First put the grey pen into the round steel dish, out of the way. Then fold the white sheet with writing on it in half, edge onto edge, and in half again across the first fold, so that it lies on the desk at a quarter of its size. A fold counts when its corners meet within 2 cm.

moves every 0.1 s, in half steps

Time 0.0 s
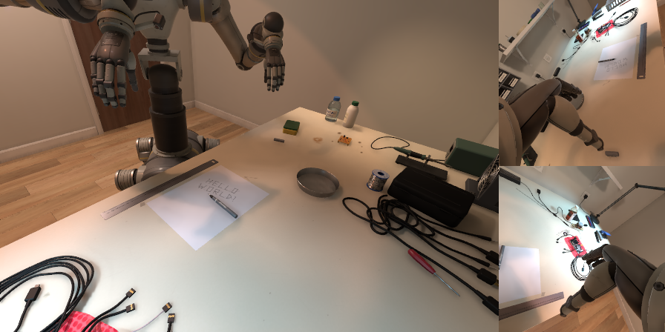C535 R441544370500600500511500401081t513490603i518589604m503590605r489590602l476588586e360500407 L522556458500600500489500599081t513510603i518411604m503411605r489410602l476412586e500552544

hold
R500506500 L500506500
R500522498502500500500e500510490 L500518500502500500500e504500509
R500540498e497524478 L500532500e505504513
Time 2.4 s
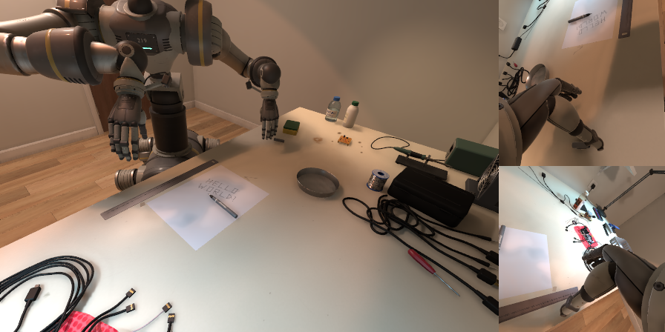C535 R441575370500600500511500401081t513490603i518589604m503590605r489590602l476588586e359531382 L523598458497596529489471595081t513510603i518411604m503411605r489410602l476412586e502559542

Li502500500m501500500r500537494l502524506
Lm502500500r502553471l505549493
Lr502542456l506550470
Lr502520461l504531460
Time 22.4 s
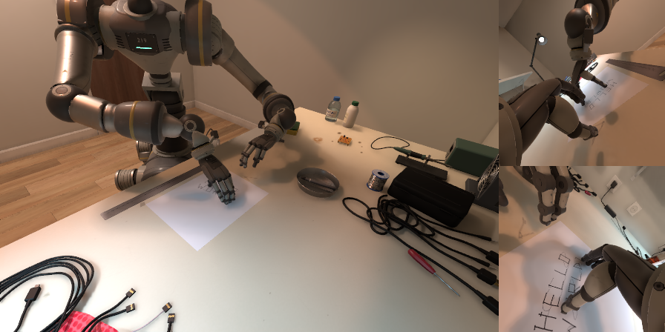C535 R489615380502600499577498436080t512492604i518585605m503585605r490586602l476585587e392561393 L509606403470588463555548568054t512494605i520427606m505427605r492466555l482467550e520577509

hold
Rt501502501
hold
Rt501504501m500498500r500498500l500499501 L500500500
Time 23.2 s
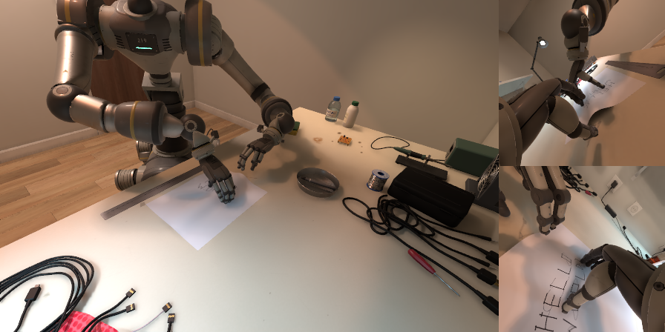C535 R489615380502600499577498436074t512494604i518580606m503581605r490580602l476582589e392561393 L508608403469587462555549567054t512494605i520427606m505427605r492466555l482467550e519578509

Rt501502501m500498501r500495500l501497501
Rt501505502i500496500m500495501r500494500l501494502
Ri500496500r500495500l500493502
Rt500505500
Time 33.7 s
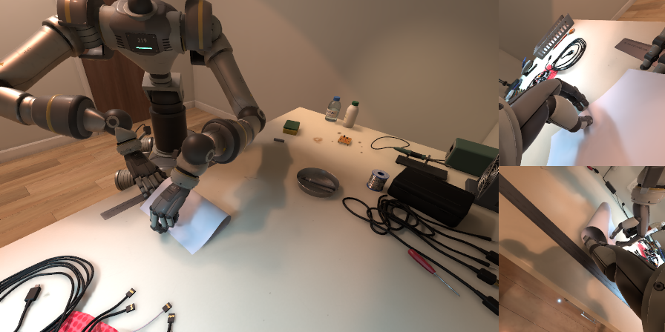C535 R435619385494600504577507437025t546587562i522621581m504629586r485622582l466603571e341559394 L461615346499600498563502577019t512476604i520444605m505445605r492466555l482467550e510581433

Rm500486513 L503504503483498514500i500496500
L502504502
Lt500503501
Lt500504501
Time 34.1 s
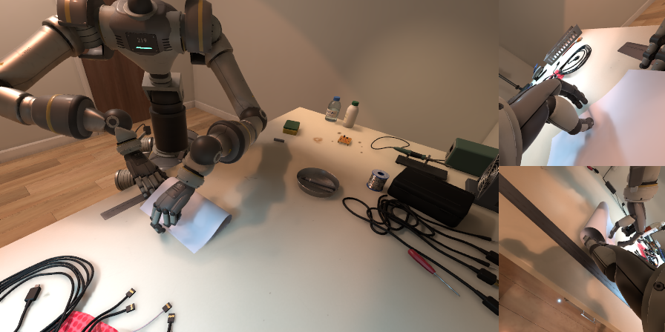C535 R435619385494600504577507437025t546587562i522621581m504629586r485622582l466603571e341559394 L461614346492599490562512577026t513479604i520441605m505440605r492466555l482467550e512583438

Lt500504501
R493504504m500486512 Lt500505501
R489490506
R476484513505498505500 Lt500505501
R456486526m500491508
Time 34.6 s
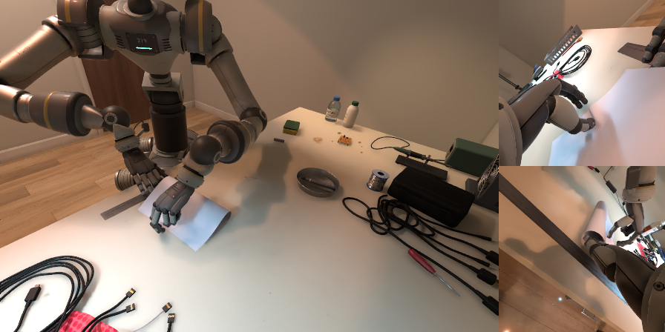C535 R433616386493600505577509437021t546587562i522621581m503621593r485622582l466603571e339557394 L461614346492599490562512577028t515481604i520441605m505440605r492466555l482467550e512583437

R451482521m500495504 Lt497504501
R467468497m500499500
R481456477m500508493
R484454473m500512490 Lt497504500
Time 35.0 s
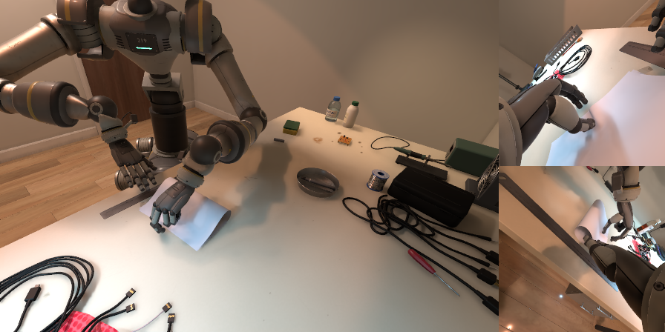C535 R425610387492600506578510438019t546587562i522621581m503618595r485622582l466603571e331552396 L461614346492599490562512577028t514481605i520441605m505440605r492466555l482467550e512583437

R492460473m500511491
R511470475m500505495
R533484473
R548494465m500501499 Lt498503500
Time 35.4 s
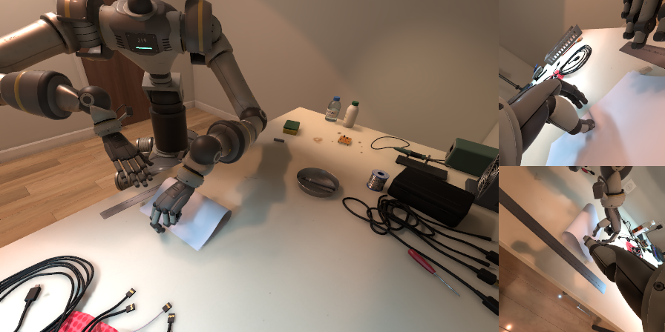C535 R427603381492599506578510438024t546587562i522621581m503628587r485622582l466603571e333548393 L461614346492599490562512577029t513482605i520441605m505440605r492466555l482467550e512583437

R555504460
R555516462 Lt498502500
R542528469
R526536480
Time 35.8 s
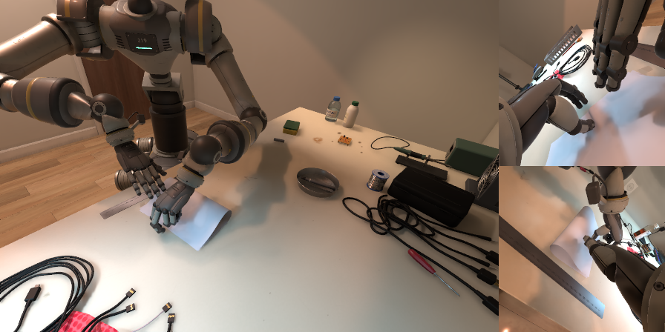C535 R438606373492599507578511438025t546587562i522621581m503629585r485622582l466603571e344549389 L461614346492599490562512577029t512482604i520441605m505440605r492466555l482467550e512583437

R514536489
R505534497
R502534500
R500536500 Lt498501500
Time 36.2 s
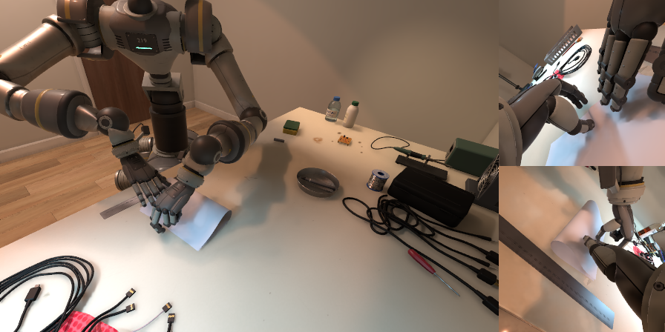C535 R439613372492599507578511438025t546587562i522621581m503629586r485622582l466603571e347553390 L461614346492599490562512577029t512482604i520441605m505440605r492466555l482467550e512583437

R500536500
R498534500
R500524500 Lt499501500
R498516500
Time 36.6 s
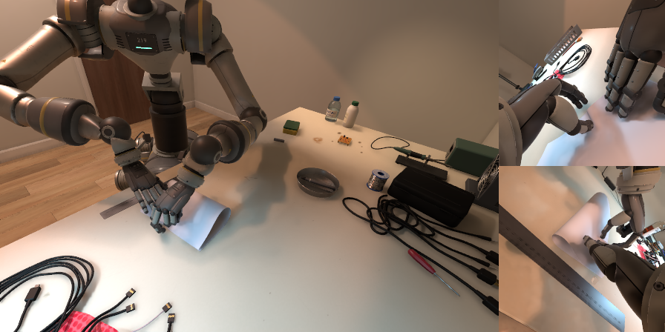C535 R440619372493600505578509438026t546587562i522621581m503632582r485622582l466603571e347556391 L461614346493599490562512577029t510482604i520441605m505440605r492466555l482467550e512583438

Rm501496504
Lt502501501
Rm501494506 Lt503501501
Rm501494507
